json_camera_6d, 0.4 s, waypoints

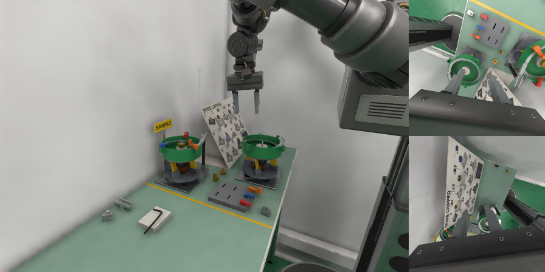R 213 -338 1007, -1 95 32, 100 1 0, 36. L 145 -90 709, 14 90 41, -94 -2 35, 55. Base. Camera 442, 1 -95 -32
{"right": {"position": [0.213, -0.338, 1.007], "rotation": [0.007, -0.320, 0.947, 1.000, 0.013, -0.003], "gripper": 0.036}, "left": {"position": [0.145, -0.090, 0.709], "rotation": [-0.323, 0.437, -0.839, -0.936, -0.015, 0.352], "gripper": 0.055}, "base": [0.000, 0.000, 0.000]}

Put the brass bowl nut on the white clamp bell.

{"right": {"position": [0.213, -0.338, 1.007], "rotation": [0.004, -0.317, 0.948, 1.000, 0.013, 0.000], "gripper": 0.036}, "left": {"position": [0.115, -0.092, 0.714], "rotation": [0.380, 0.319, -0.868, -0.922, 0.204, -0.328], "gripper": 0.055}, "base": [-0.001, 0.000, 0.000]}
